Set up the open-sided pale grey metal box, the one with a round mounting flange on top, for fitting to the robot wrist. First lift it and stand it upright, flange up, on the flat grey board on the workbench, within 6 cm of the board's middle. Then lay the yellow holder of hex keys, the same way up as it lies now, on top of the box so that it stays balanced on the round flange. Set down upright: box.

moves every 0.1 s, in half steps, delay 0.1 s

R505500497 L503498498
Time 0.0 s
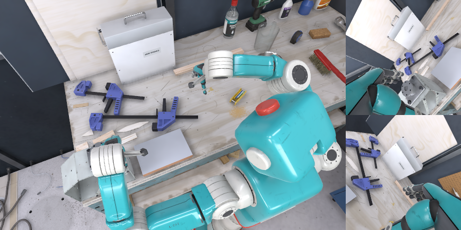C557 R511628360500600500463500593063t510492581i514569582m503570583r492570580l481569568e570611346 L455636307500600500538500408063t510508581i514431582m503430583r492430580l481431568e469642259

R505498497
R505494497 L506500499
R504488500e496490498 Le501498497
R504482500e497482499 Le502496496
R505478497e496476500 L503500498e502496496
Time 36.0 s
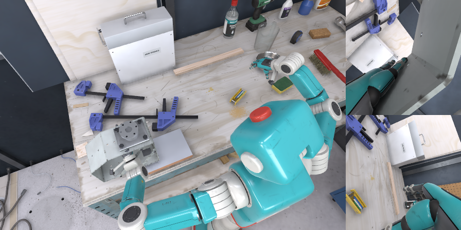C557 R578667406507596528426486566063t510492581i514569582m503570583r492570580l481569568e621661350 L439661334466411532525459412032t546442557i523404562m504397565r485402562l467418554e468656263

L532486514500502496500
L532486514
L532486514
L532486514
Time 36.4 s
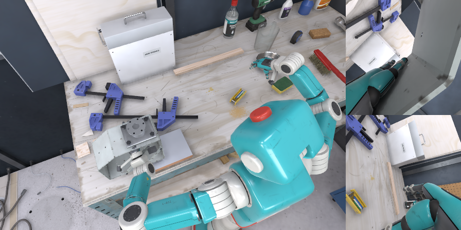C557 R578667406507596528426486566063t510492581i514569582m503570583r492570580l481569568e621661350 L445661337466412532524459412032t546442557i523404562m504397565r485402562l468418554e468658264

L532488514
L530488512
L530486512
L530486512
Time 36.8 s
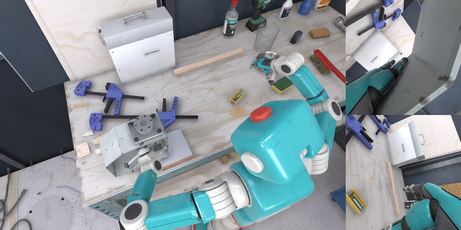C557 R578667406507596528426486566063t510492581i514569582m503570583r492570580l481569568e621661350 L451662340466412532524459412032t546442557i523404562m504397565r485402562l468418554e468661266

L532486514t499502502
L532486514
L530486512t499502501
L529486510l500512512
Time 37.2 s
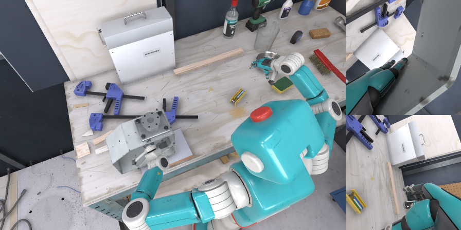C557 R578667406507596528426486566063t510492581i514569582m503570583r492570580l481569568e621661350 L457661343466412532524459412032t545442557i523404562m504397565r485402562l468418554e468664268

L530488512t500501501
L530488512
L529488513
L529490513497500495500l499511510
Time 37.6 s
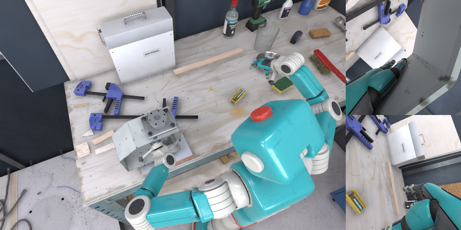C557 R578667406507596528426486566063t510492581i514569582m503570583r492570580l481569568e621661350 L463662346466412532524459412032t545442557i523404562m504397565r485402562l468420556e469668271

L528492511
L527494510499502494500l499510508
L526496508499502494500t500501502l499510508
L524498509l499509508
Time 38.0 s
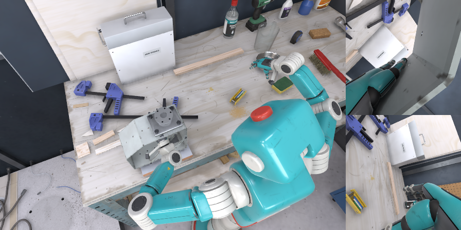C557 R578667406507596528426486566063t510492581i514569582m503570583r492570580l481569568e621661350 L469663348465413534524457413032t545443557i523404562m504397565r485402562l468420557e470672273

L518496508499500494500t501501501l499508506
L516494507499500494500l499507505
L514494503l498506505
L511494503499500494500l498505504
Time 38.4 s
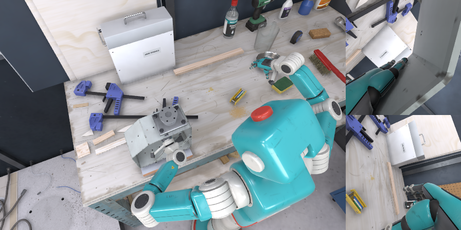C557 R578667406507596528426486566063t510492581i514569582m503570583r492570580l481569568e621661350 L472665350464413535523456413032t546442557i523404562m504397565r485402562l468421557e471674275

L508492502l498504503
Ll498504502
Ll498504502
Ll498504502
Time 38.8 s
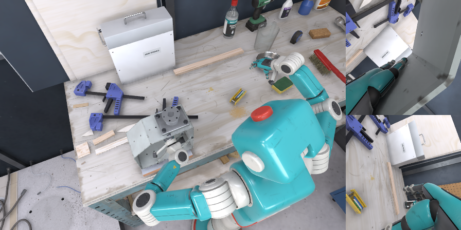C557 R578667406507596528426486566063t510492581i514569582m503570583r492570580l481569568e621661350 L473666350464414536523455414032t545442557i523404562m504397565r485402562l467418554e472675276

Lt500502502l497504503
Ll497504503
Ll497504503
Lt501502502
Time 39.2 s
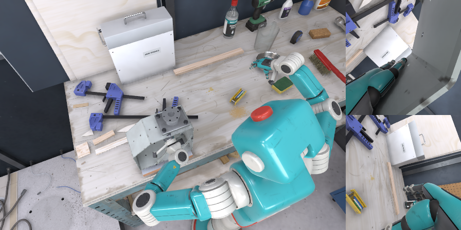C557 R578667406507596528426486566063t510492581i514569582m503570583r492570580l481569568e621661350 L473666350464414535523455414031t545442557i523404562m504397565r485402562l467417552e472675276

Ll497504504
hold
hold
L502488499t501503502
L502490499
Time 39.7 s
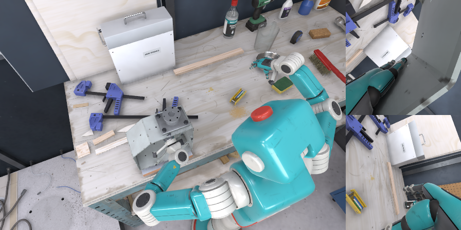C557 R578667406507596528426486566063t510492581i514569582m503570583r492570580l481569568e621661350 L473666350464414535523455414031t545441557i523404562m504397565r485402561l467416550e472675276

L499492498t502503502
L496494498l498505505
L498496497l498505505
L498496497t502503502l498505505
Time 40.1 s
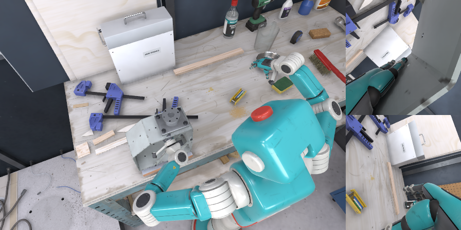C557 R578667406507596528426486566063t510492581i514569582m503570583r492570580l481569568e621661350 L472667350464414535523455414032t546442557i523404562m504397565r485402561l467416550e472675275

L499496498t501503502l498505505
L500496500t500502502l498505505
L502496499t501503502l498505505
L502496499t501503503l498505505
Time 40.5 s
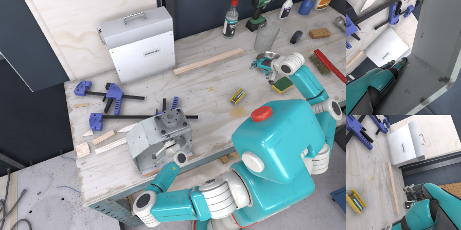C557 R578667406507596528426486566063t510492581i514569582m503570583r492570580l481569568e621661350 L472669350464414535523455414031t546442556i523404562m504397565r485402561l467416551e472676275

L502498499l498505505
L502502499t500503503l498505504
L502504499t501503502l498504504
L502506499l498504503
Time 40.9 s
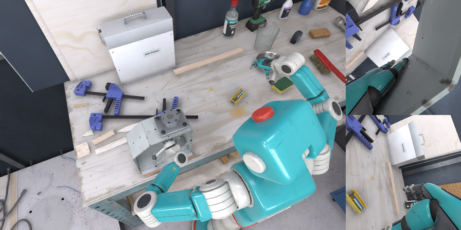C557 R578667406507596528426486566063t510492581i514569582m503570583r492570580l481569568e621661350 L472670350463414536522454414034t546444559i523404562m504397565r485402561l466418553e472676275

L502508499t500501500l498503501
L501508497502500499500t499498498l499501500
L501508495503500501500t499497498l499500498
L501508495504500502500l499499496
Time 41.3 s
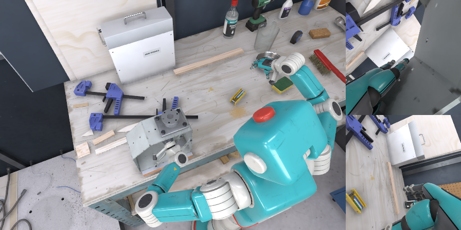C557 R579667406507596528426486566063t510492581i514569582m503570583r492570580l481569568e620661350 L472671350463414535523455413033t546444558i523404562m504397565r485402561l465421556e473677276

L501506495504500502500l501497497
L500504496l502498498
hold
L501500497501500502500
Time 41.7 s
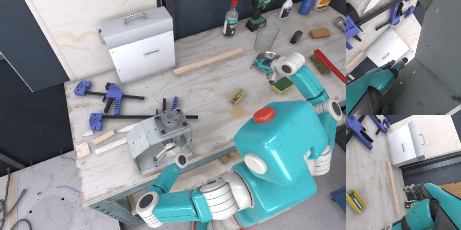C557 R578667406507596528426486566063t510492581i514569582m503570583r492570580l481569568e620661350 L472672349464413534523457413032t546442557i523404562m504397565r485402561l467419554e473678276

hold
hold
L505500488503500501500
L508502474
